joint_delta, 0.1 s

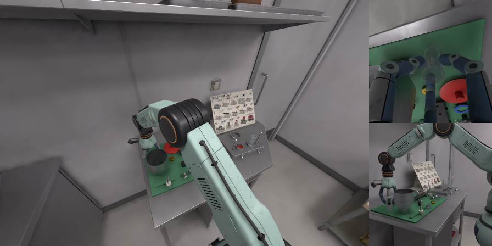R joints -10 38 78 -1 56 62, 568 107 70, 0 0 -100, 63 -78 0, 30, tips 0 -19 146, 22 13 146, -21 12 146. Torso joints 280. Base. Camera 48 167 665, 70 -39 -60, -49 -87 0

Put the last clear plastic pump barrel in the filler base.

R500498499500503500485t500510495i486492494m514492494 B500500500
